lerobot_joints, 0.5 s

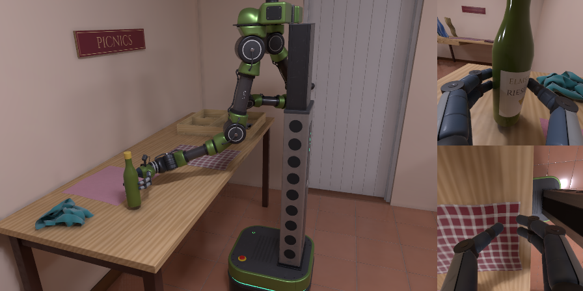R joints -40 -38 137 -27 -69 -136, 263 -128 102, 0 0 -100, -100 1 0, 21, tips 0 -20 145, 12 18 146, -12 18 147. L joints 25 5 67 -115 -33 -148, 486 614 108, -8 100 -6, 100 8 0, 52, tips 0 35 145, 12 -35 146, -12 -35 146. Torso joints 708. Base. Camera -307 1660 726, 33 -88 -34, -94 -34 -3
{"right_j1.pos": -40.1, "right_j2.pos": -37.8, "right_j3.pos": 136.6, "right_j4.pos": -27.0, "right_j5.pos": -68.7, "right_j6.pos": -136.0, "right_grip.pos": 16, "right_thumb_x.pos": 0.0, "right_thumb_y.pos": -19.7, "right_thumb_z.pos": 145.4, "right_index_x.pos": 11.5, "right_index_y.pos": 18.2, "right_index_z.pos": 146.4, "right_middle_x.pos": -11.5, "right_middle_y.pos": 18.2, "right_middle_z.pos": 146.6, "left_j1.pos": 25.1, "left_j2.pos": 5.4, "left_j3.pos": 67.1, "left_j4.pos": -114.6, "left_j5.pos": -32.5, "left_j6.pos": -148.1, "left_grip.pos": 42, "left_thumb_x.pos": 0.0, "left_thumb_y.pos": 34.7, "left_thumb_z.pos": 144.6, "left_index_x.pos": 11.5, "left_index_y.pos": -35.0, "left_index_z.pos": 146.2, "left_middle_x.pos": -11.5, "left_middle_y.pos": -34.7, "left_middle_z.pos": 146.3, "t1.pos": 707.9, "forward.pos": 0.0, "left.pos": 0.0, "turn_left.pos": 0.0}

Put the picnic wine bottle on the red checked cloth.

{"right_j1.pos": -40.1, "right_j2.pos": -37.8, "right_j3.pos": 136.5, "right_j4.pos": -27.0, "right_j5.pos": -68.6, "right_j6.pos": -136.0, "right_grip.pos": 16, "right_thumb_x.pos": 0.0, "right_thumb_y.pos": -20.0, "right_thumb_z.pos": 145.4, "right_index_x.pos": 11.5, "right_index_y.pos": 18.3, "right_index_z.pos": 146.4, "right_middle_x.pos": -11.5, "right_middle_y.pos": 18.3, "right_middle_z.pos": 147.2, "left_j1.pos": 24.5, "left_j2.pos": 4.4, "left_j3.pos": 70.5, "left_j4.pos": -110.9, "left_j5.pos": -32.2, "left_j6.pos": -152.5, "left_grip.pos": 30, "left_thumb_x.pos": 0.0, "left_thumb_y.pos": 8.6, "left_thumb_z.pos": 137.0, "left_index_x.pos": 11.5, "left_index_y.pos": -14.1, "left_index_z.pos": 141.3, "left_middle_x.pos": -11.5, "left_middle_y.pos": -12.7, "left_middle_z.pos": 141.4, "t1.pos": 708.1, "forward.pos": 0.0, "left.pos": -0.1, "turn_left.pos": 0.0}
